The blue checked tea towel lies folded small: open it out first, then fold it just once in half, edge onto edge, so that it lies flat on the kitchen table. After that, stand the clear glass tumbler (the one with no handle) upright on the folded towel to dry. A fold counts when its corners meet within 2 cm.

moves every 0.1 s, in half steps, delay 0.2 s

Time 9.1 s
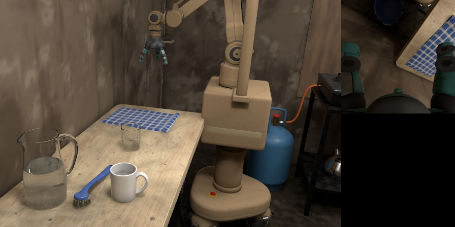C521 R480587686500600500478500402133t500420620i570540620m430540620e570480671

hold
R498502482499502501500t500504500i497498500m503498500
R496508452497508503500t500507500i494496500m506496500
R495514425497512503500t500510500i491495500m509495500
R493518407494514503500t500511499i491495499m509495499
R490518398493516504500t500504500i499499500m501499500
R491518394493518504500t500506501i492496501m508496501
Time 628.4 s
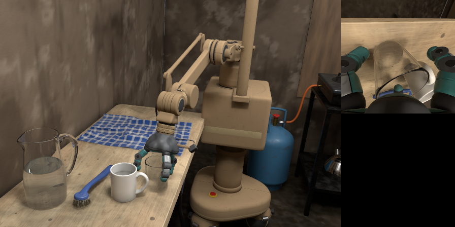C521 R495635474484593467438465430109t500435620i556532620m444532620e548558587

hold
Rt500505500m504498500
Rt500505500i497498500m504498500
Rt500505500i497498500m504498500
Rt500505500m504498500
Rt500505500i497498500m504498500
Rt500505500i497498500m504498500
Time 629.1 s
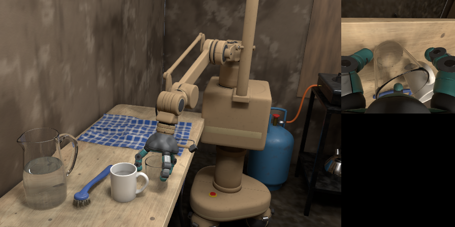C521 R495635474484593467438465430097t500442620i552530620m449529620e548558587

Rt500505500i497498500m504498500
Rt500505500i497498500m504498500
Rt500499500i496498500m504498500
Rt500499500m504498500
Ri496498500m504497500
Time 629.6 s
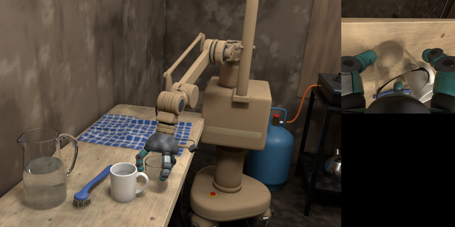C521 R495635474484593467438465430086t500449620i549528620m454527620e548557587

Ri496498500m504497500
Ri496498500m504497500
Ri496497500m501500500
Ri496497500
Ri495497500
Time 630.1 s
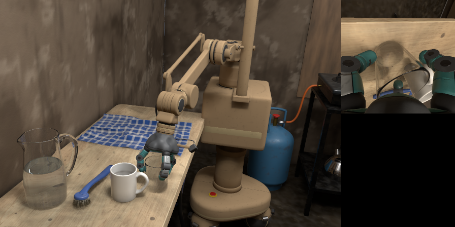C521 R495635474484593467438465430079t500448620i542524620m459524620e548558587

Ri495497500
Ri499499500
Rt500503499i496498498m504497499
Rt500506499i493496497m508495498
Rt500508499i490494497m510494498
Ri491495498
Rt500506499m509495498
hold
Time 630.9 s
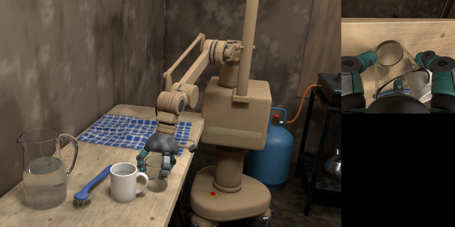C521 R495635474484593467438465430074t500450619i539522619m460523619e548558587

hold
R503476506
R503452511
R503446528500502500500
R499454547500504500500
R495472574500508500500
R493486596500510500500
